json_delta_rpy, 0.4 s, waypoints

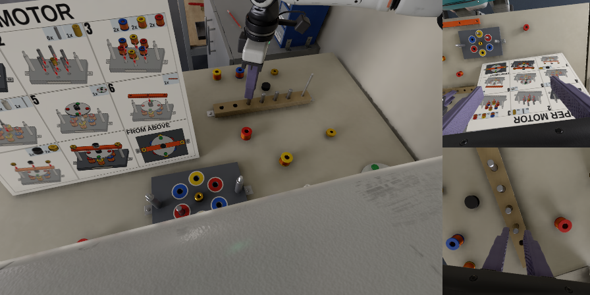R 544 -203 80, 0 0 -100, -86 50 0, 28. L 397 190 476, 0 0 -100, 0 100 0, 128. Base. Head -14 60. Camera 135 -16 508, 49 -12 -87, -24 -97 0

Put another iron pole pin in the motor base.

{"right": {"position": {"x": 0.1, "y": -0.1, "z": -35.4}, "rotation": {"roll": -0.1, "pitch": -0.2, "yaw": 0.0}}, "left": {"position": {"x": 0.0, "y": -0.1, "z": -0.2}}}
